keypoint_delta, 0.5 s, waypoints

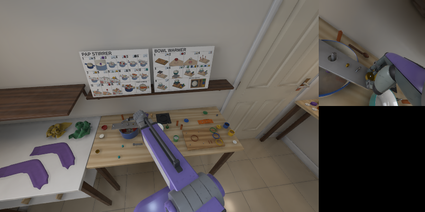R -140 784 634, 0 100 0, 1 0 100, 17, tips 12 31 121, 24 62 123, 5 64 122, -8 29 71, -16 30 62. Base. Camera 892, 0 69 73, 100 0 0

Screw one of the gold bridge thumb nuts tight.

R501500500493500516507500485t508520492i497489497m500490496r500499493l500500497 B500500500
